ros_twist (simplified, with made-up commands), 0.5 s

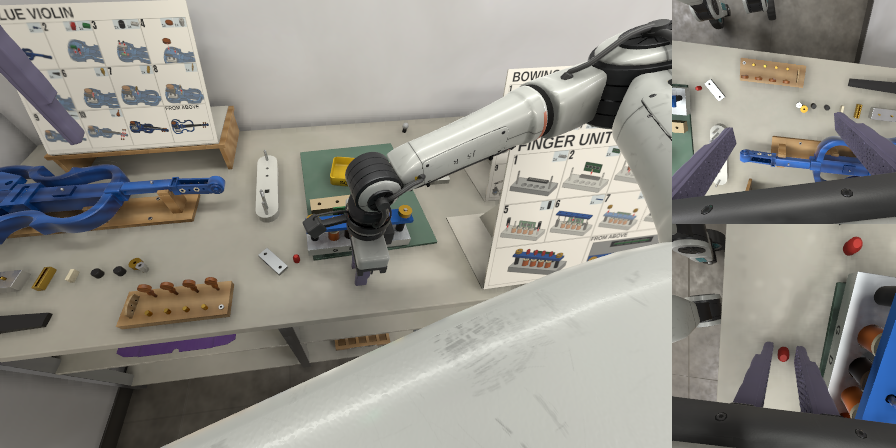R 349 -165 14, 0 0 -100, 97 -25 0, 28. L 482 219 346, 0 0 -100, 0 100 0, 128. Base. Head -22 53. Camera 138 -28 509, 56 -22 -80, -37 -93 0

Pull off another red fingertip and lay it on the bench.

right_twist: {linear: {x: 0.000, y: 0.000, z: 0.034}, angular: {x: 0.00, y: 0.00, z: 0.00}}
right_gripper: {position: 0.030}
left_twist: {linear: {x: 0.000, y: 0.000, z: 0.000}, angular: {x: 0.00, y: 0.00, z: 0.00}}
left_gripper: {position: 0.128}
cmd_vel: {linear: {x: 0.000, y: 0.000}, angular: {z: 0.000}}
head: {pan: 0.00, tilt: 0.00}
